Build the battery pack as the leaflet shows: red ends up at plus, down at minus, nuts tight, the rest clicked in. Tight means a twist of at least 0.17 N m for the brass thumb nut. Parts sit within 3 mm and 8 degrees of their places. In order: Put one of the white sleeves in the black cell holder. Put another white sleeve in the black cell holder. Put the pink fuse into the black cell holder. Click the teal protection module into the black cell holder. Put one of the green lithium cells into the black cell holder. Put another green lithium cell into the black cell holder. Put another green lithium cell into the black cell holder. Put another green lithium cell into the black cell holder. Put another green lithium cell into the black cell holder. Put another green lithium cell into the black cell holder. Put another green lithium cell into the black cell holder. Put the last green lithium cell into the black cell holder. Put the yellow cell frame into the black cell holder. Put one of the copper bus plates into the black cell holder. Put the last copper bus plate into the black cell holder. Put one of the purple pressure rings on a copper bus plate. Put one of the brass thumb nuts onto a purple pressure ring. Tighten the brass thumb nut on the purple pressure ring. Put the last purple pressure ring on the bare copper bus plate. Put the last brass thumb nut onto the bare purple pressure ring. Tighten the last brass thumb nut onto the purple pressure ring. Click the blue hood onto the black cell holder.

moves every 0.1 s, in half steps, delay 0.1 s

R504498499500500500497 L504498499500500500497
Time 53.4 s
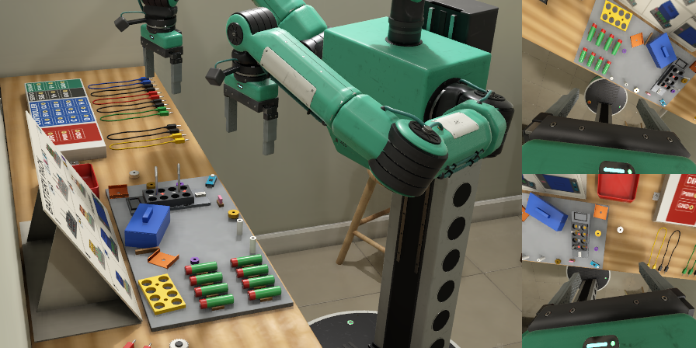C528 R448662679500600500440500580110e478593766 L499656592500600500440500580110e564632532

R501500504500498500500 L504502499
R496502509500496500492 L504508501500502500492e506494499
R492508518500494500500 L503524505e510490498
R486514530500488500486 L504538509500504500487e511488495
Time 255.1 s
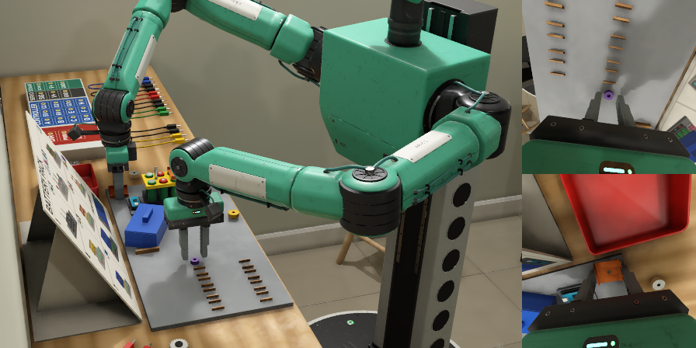C528 R423722657500600500477500597048e449618733 L473719588500600500405500468028e551655538

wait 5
R502496501
hold
R502490500
R503486497
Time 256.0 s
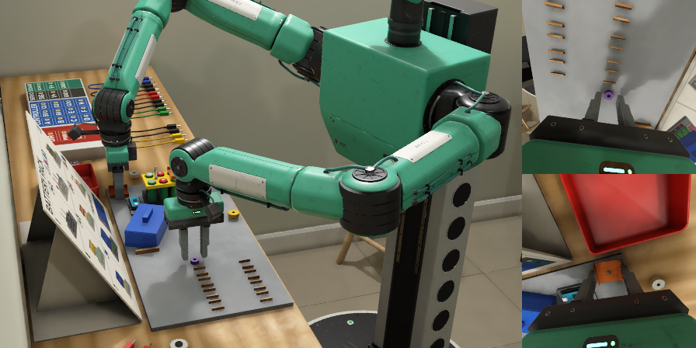C528 R423722657500600500477500597048e449618733 L473719588500600500405500468028e552655538

R503484497
R503486497
R504490499
R502494500
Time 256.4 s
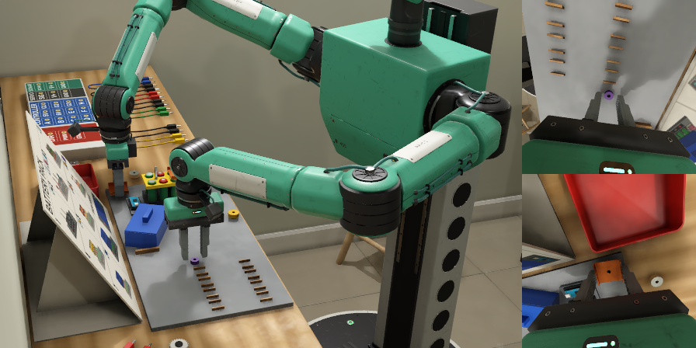C528 R423720657500600500477500597048e450617733 L473719588500600500405500468028e552655538

hold
hold
R504488499
R504478499
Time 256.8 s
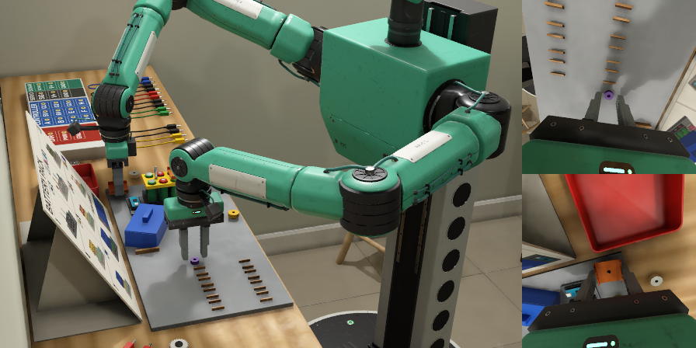C528 R423719657500600500477500597048e450617733 L473719588500600500405500468028e552655538

R506462499e503494505
R507448496500498500500e506488507
R510438498e510482508
R512434499502496501500e512478509
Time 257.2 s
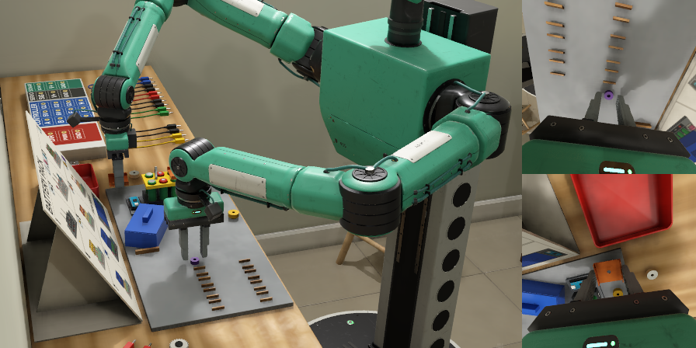C528 R424712656500600500476500597048e451615735 L473719588500600500405500468028e552655538

R516434496e512478506
R522436491500496500500e512476499
R539448481500496500500e510476491
R553466473500496500500
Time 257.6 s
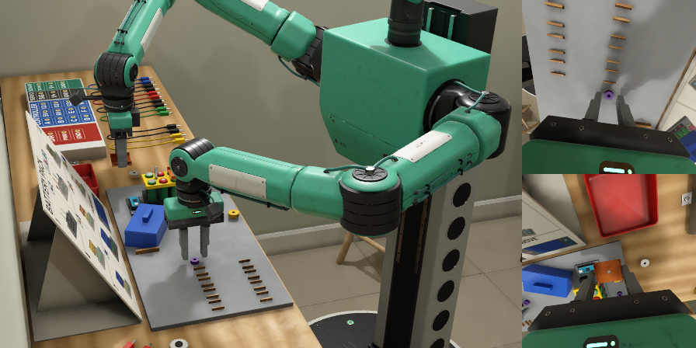C528 R427699655500600500474500596048e454609738 L473719588500600500405500468028e552655538

R561480471500496500500 L502498500
R563488471500494500500
R561492471
R555494473500496498500
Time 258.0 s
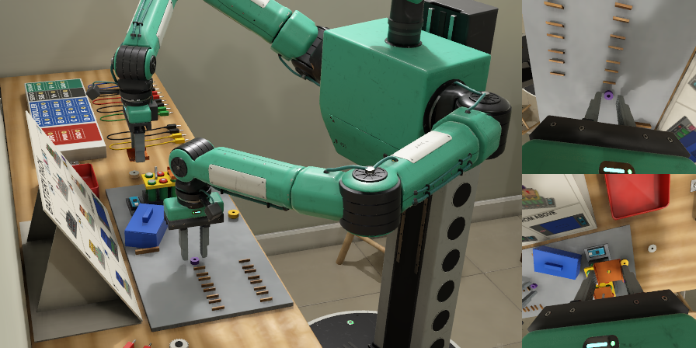C528 R438694650499600500470500595048e456604735 L473719588500600500405500468028e551655538

R543498480
R528504489500498500500
R513510495
R506512499
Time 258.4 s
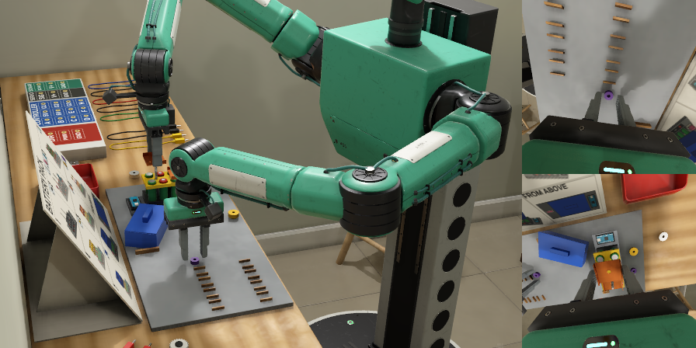C528 R447694645500600500468500595048e456602731 L473719588500600500405500468028e551655538

hold
hold
hold
hold
R502502501
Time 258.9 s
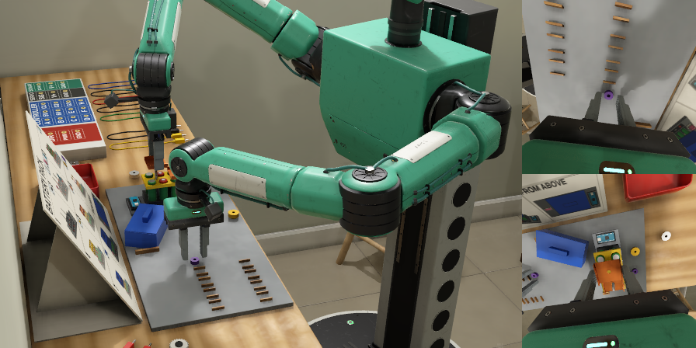C528 R448696645500600500468500595048e456602730 L473719588500600500405500468028e551655538

R500506502
R502506501
R502504500
hold
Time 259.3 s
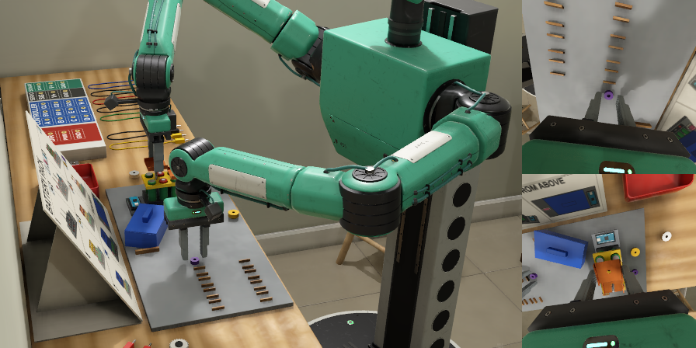C528 R447697645500600500468500595048e456603730 L473719588500600500405500468028e551655538

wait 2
R502498501
R502500501
R502502501
R502504500
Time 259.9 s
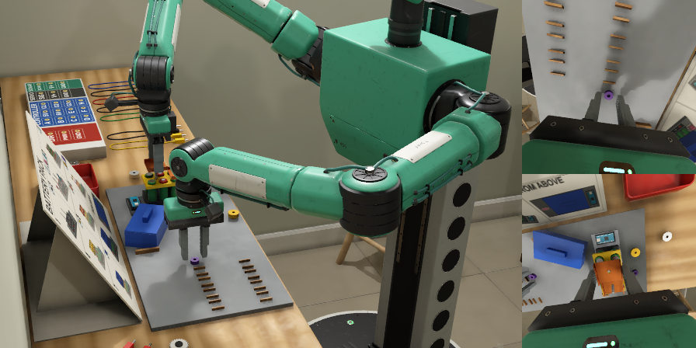C528 R447698645500600500468500595048e456603730 L473719588500600500405500468028e551655538

R502506500
R502508500
R502510500
R504510499
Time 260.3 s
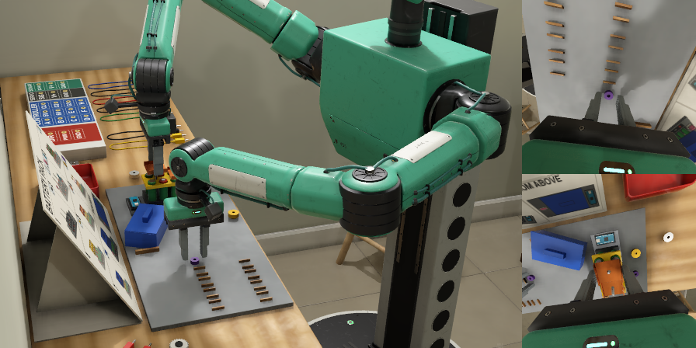C528 R447699645500600500468500595048e455604729 L473719588500600500405500468028e551655538

R504510499
R502508500
R502508500
R504506499
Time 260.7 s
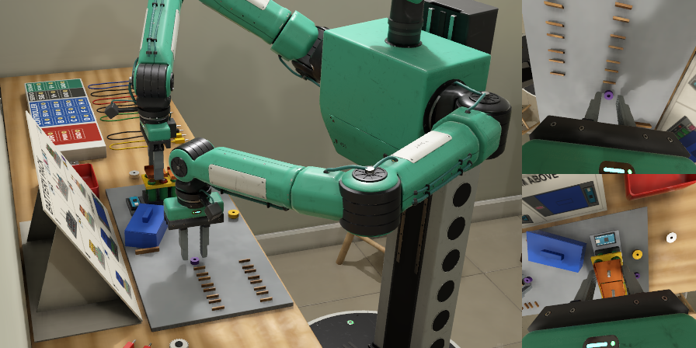C528 R447702645500600500468500595048e455605728 L473719588500600500405500468028e551655538

R504506499
R504504501
R502502501
R502502501
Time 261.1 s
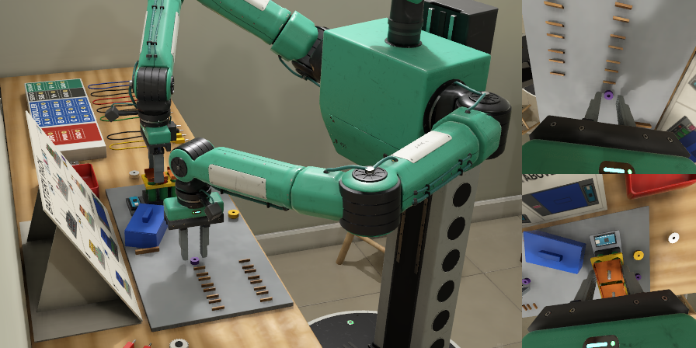C528 R447704645500600500468500595048e454605727 L473719588500600500405500468028e551655538

hold
R502498500
hold
hold
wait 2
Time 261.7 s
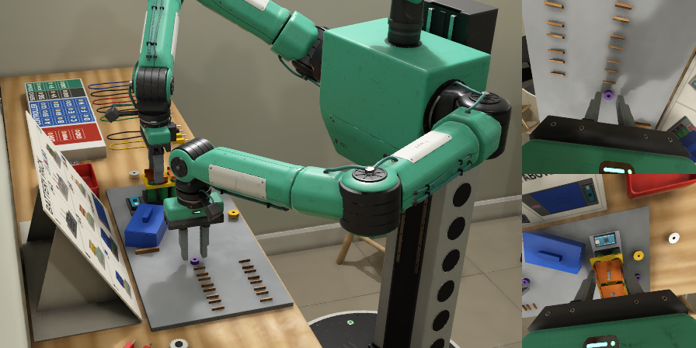C528 R447704645500600500468500595048e454605727 L473719588500600500405500468028e551655538

hold
R502498501500500500514
R502498501500500500509
hold
R504498499
hold
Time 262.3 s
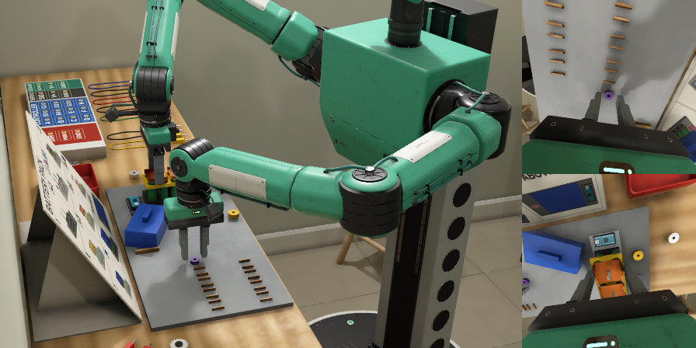C528 R447704645500600500468500595057e454605728 L473719588500600500405500468028e551655538

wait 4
R502490500
R502482501
R502466501
R502454501500498500503
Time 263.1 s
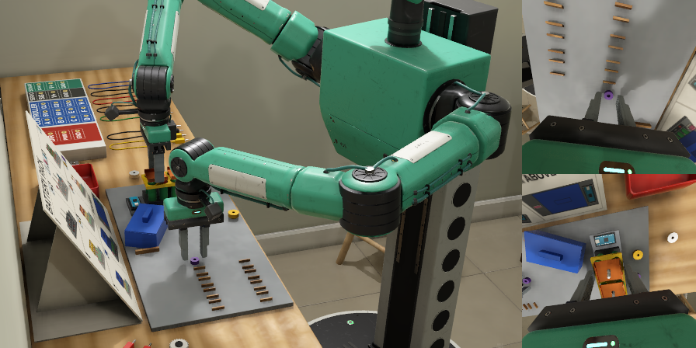C528 R447703645500600500468500595057e455605728 L473719588500600500405500468028e551655538

R503460505500490500500
R507474511500482500496
R508488519500474500500
R509496522500468500496
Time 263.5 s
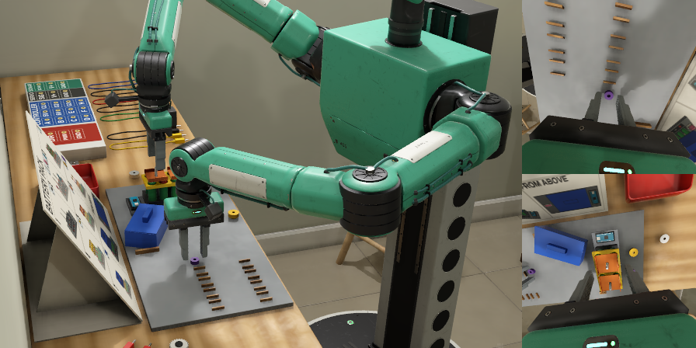C528 R448695647500600500462500592058e456603732 L473719588500600500405500468028e551655538

R509500522500466502495
R509502522500466502500
R511502522502466500500
R511502522502466500495
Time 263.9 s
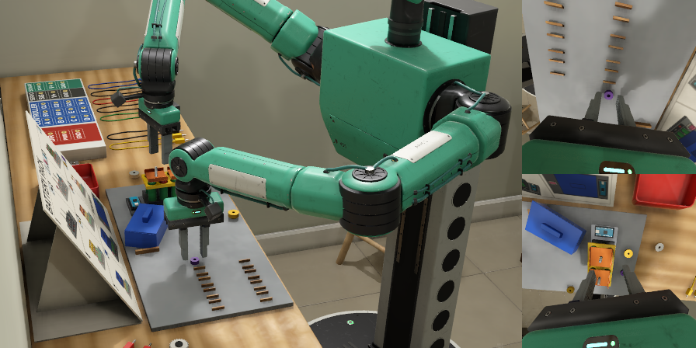C528 R449695651499600500440500580051e457605737 L473719588500600500405500468028e551655538

R511500522500466500500
R511498522500466500500
R511498522500464500500
R509498522500464500496
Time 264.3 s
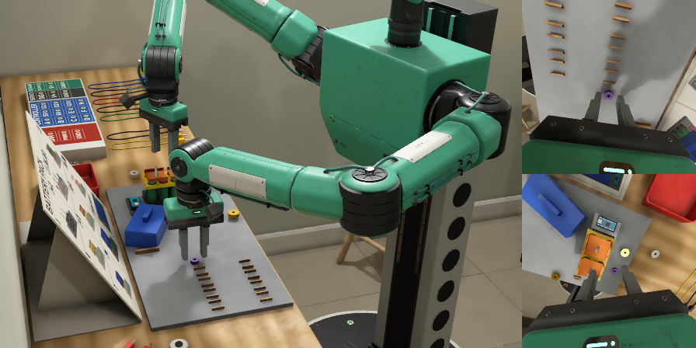C528 R451696656500600500422500563046e457607743 L473719588500600500405500468028e551655538

R512498524500466500500e498520525
R512500524500466500497e500520525
R512502524500466500500e501518522
R512502524500466500500e501516522
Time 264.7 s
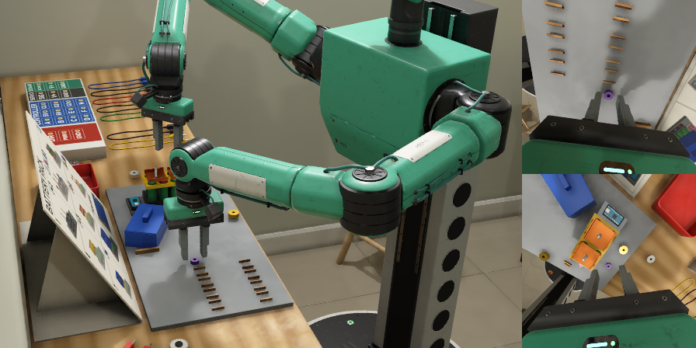C528 R453696661500600500408500540039e457610749 L473719588500600500405500468028e551655538

R511500522500466500500e503514520
R511502520502466500495e502514518
R510508516502466501500
R509514514500466502500
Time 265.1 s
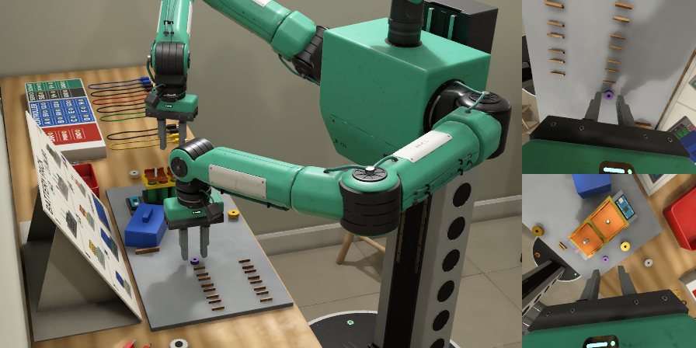C528 R455697666500600500401500515034e458614755 L473719588500600500405500468028e551655538

R513524511500466500500
R512530507500466500496
R513538501500466500500
R514544497500470500500
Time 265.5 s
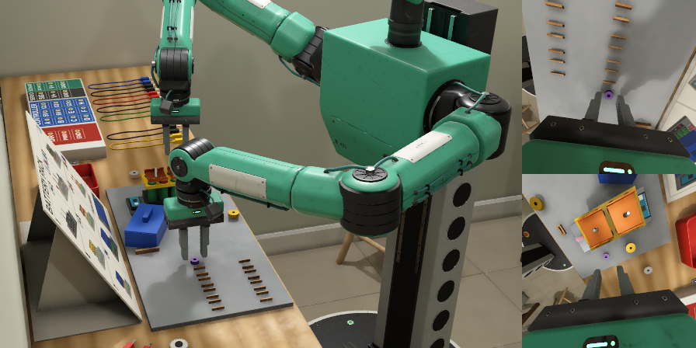C528 R456702669500600500401500490030e458617757 L473719588500600500405500468028e551655538

R511544495500474500500
R507544496500480500500
R504542499500488500500
R502538500500494500503e490494474
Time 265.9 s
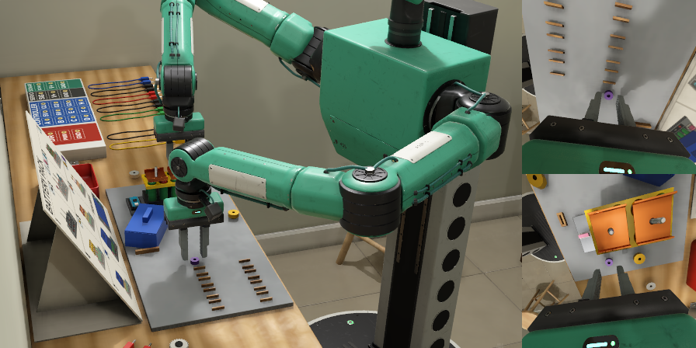C528 R458712668500600500405500470030e455619753 L473719588500600500405500468028e551655538

R502528500e494488475
R501516498499500502495
R502508500
R502502501500500500500
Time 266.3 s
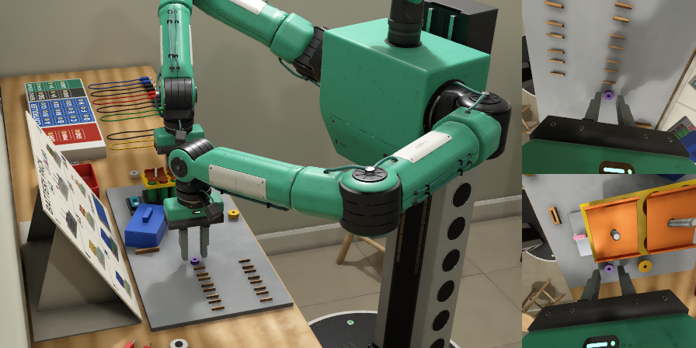C528 R458718668500600500405500468031e454619749 L473719588500600500405500468028e551655538

hold
hold
hold
hold
R502502500
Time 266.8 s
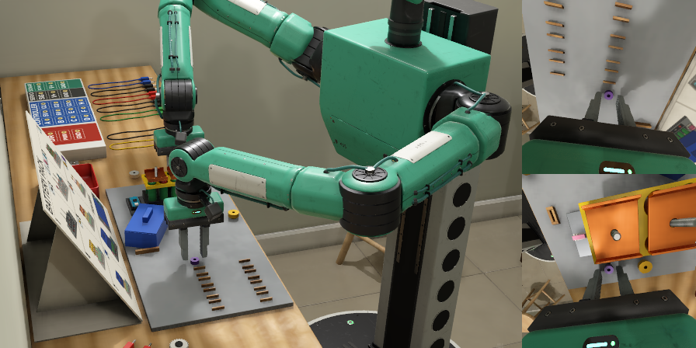C528 R458719668500600500405500468028e454619749 L473719588500600500405500468028e551655538

R502506500
R504510501
R504510501
R504508499
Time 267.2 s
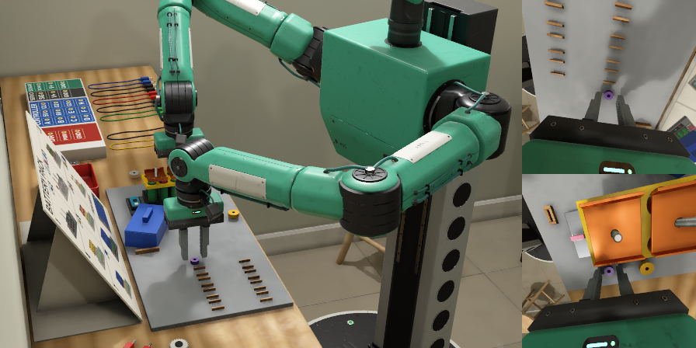C528 R458721668500600500405500468028e453619749 L473719588500600500405500468028e551655538

R502504500e499490486
hold
hold
R504498499
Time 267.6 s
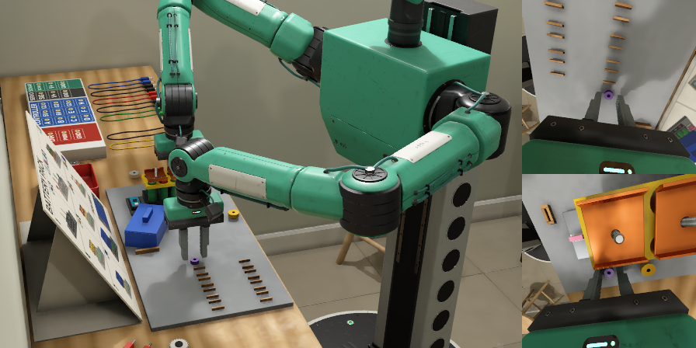C528 R458722668500600500405500468028e453618747 L473719588500600500405500468028e551655538

R504498499500500500496
hold
R502498500500500500496
hold
R502498500500500500496
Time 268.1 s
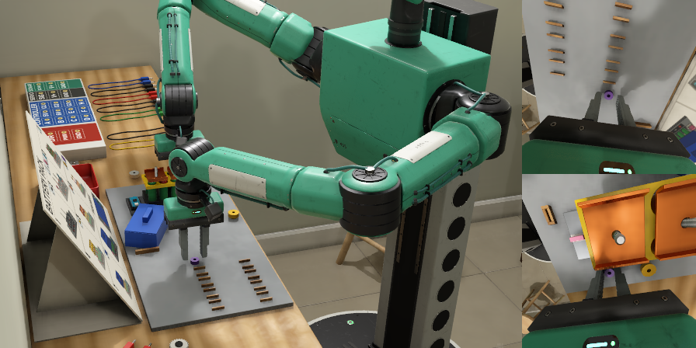C528 R458722668500600500405500468021e453618747 L473719588500600500405500468028e551655538

hold
R502498501500500500496
hold
R504498499500500502496
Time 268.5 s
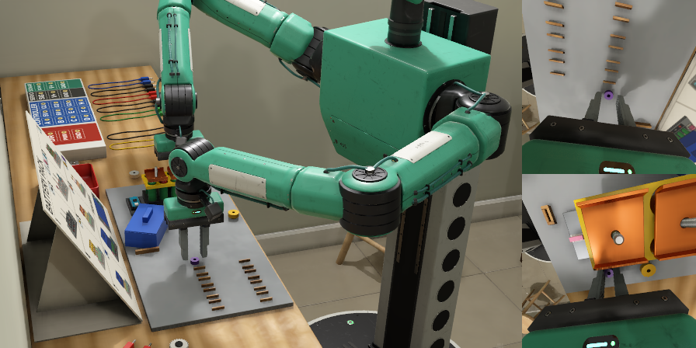C528 R458722668500600500405500468016e453618747 L473719588500600500405500468028e551655538

hold
R502498500500500500500
hold
hold
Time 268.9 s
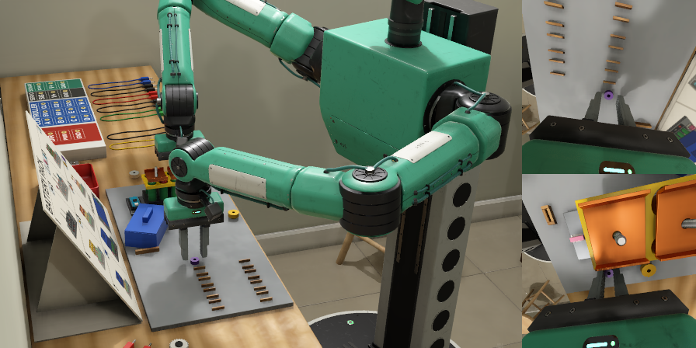C528 R458722668500600500405500468016e453618747 L473719588500600500405500468028e551655538

hold
hold
R504496499
R504494499
R502490500
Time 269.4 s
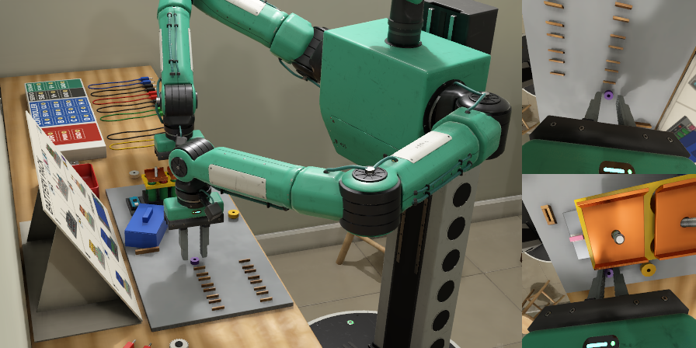C528 R458722668500600500405500468016e453618747 L473719588500600500405500468028e551655538

R502486500
R502482500
R502478500
R501468498
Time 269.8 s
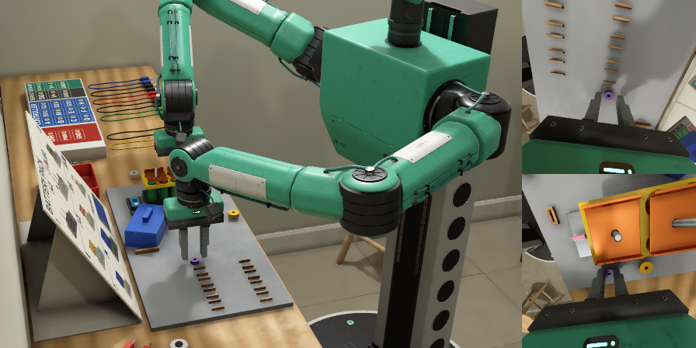C528 R458719668500600500405500468016e454617748 L473719588500600500405500468028e551655538

R499456494
R501440494
R503430493
R501428494
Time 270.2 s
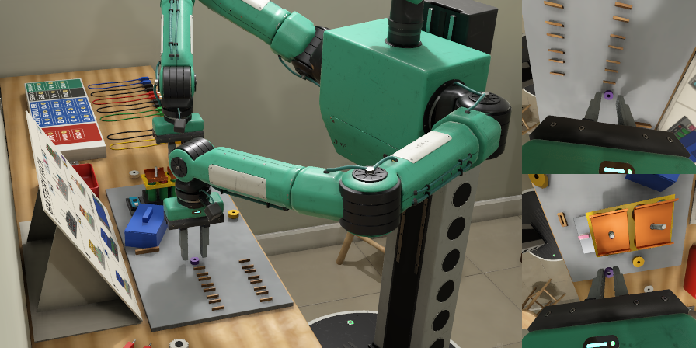C528 R458709667500600500405500468016e456614750 L473719588500600500405500468028e551655538

R497432488
R490442474
R482456459
R478476448
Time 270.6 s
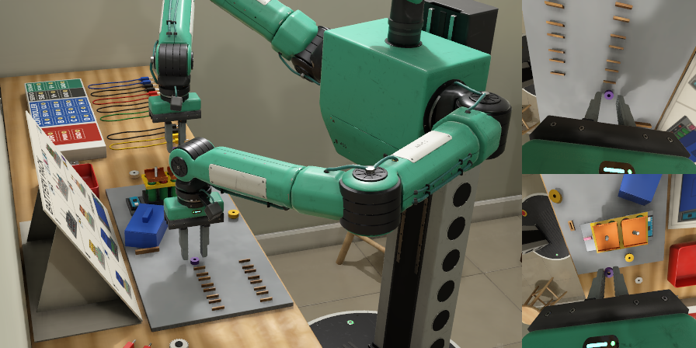C528 R456696663500600500405500468016e459608751 L473719588500600500405500468028e551655538

R476492442e482494439
R476498442
R475500446
R482502459
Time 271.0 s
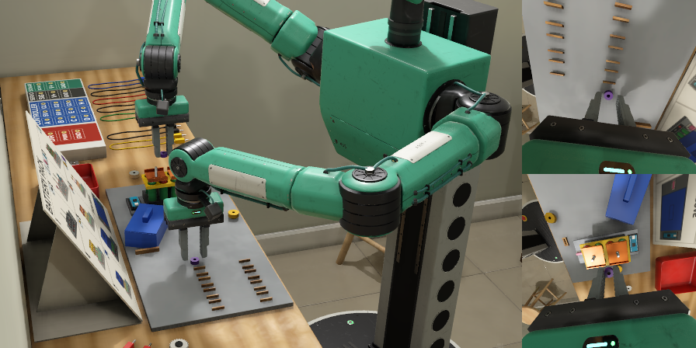C528 R450694651500600500405501468016e456606739 L473719588500600500405500468028e551655538

R491504471
R499508486
R501510496
hold
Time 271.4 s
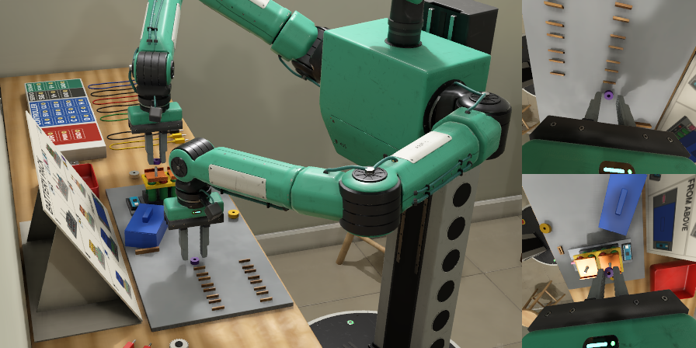C528 R448696646500600500405500468016e455605732 L473719588500600500405500468028e551655538

hold
hold
R502500500
R500502498
R499502496
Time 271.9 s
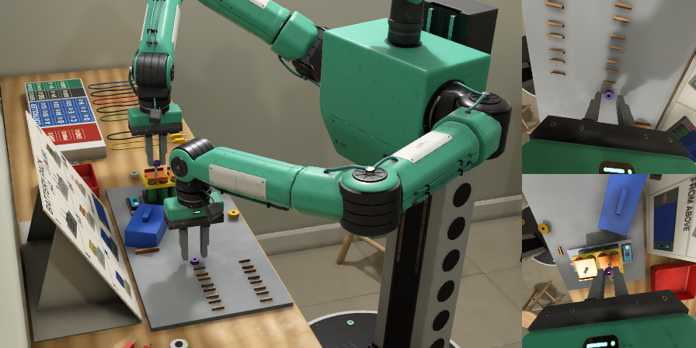C528 R447697645500600500405500468016e455606732 L473719588500600500405500468028e551655538

hold
R502500500
hold
hold
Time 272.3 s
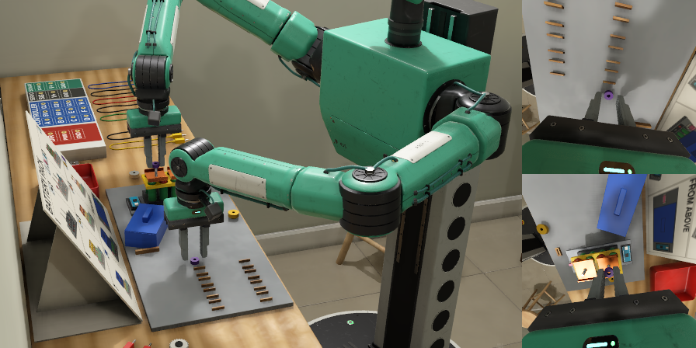C528 R447697645500600500405500468016e454606731 L473719588500600500405500468028e551655538

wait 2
R502500500
hold
R502502500
R504504499
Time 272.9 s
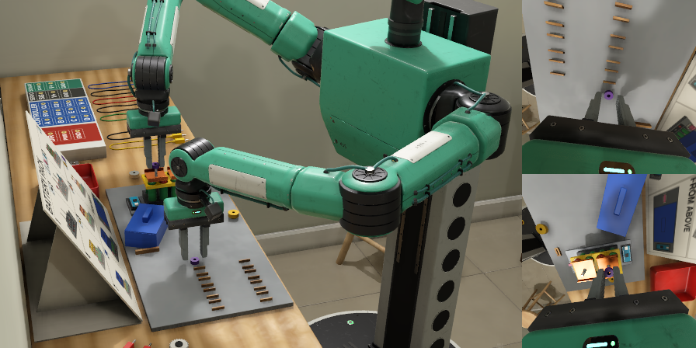C528 R447698645500600500405500468016e454606731 L473719588500600500405500468028e551655538

R504508499
R502512500
R502512500
R502510500
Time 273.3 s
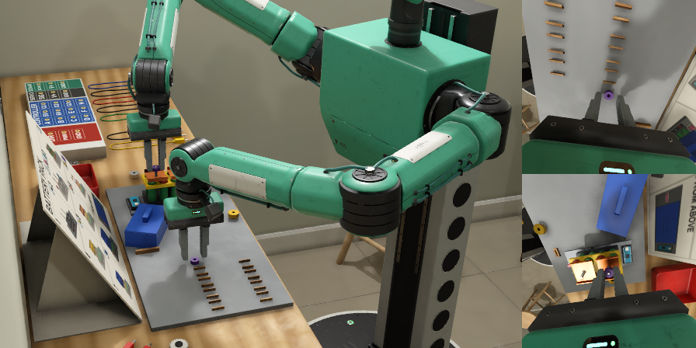C528 R447700645500600500405500468016e454607730 L473719588500600500405500468028e551655538

R502508500
R502508500
R502508500
R502504500
